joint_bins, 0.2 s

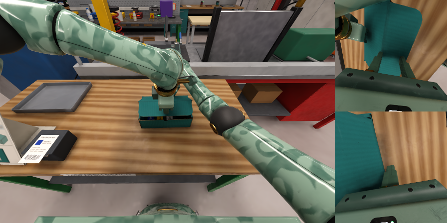R joints 70 -10 -29 41 63 -96 -39, 659 16 71, 23 35 -91, 97 2 25, 0. L joints 123 10 -113 104 113 -80 27, 476 7 174, 33 1 -94, -94 -3 -33, 46. Torso joints 328. Base. Head 0 48. Camera 148 0 502, 66 0 -75, 0 -100 0

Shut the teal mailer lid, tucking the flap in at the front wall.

128 128 128 128 128 128 128 0 131 125 122 138 104 131 148 127 128 128 128 128 128 128
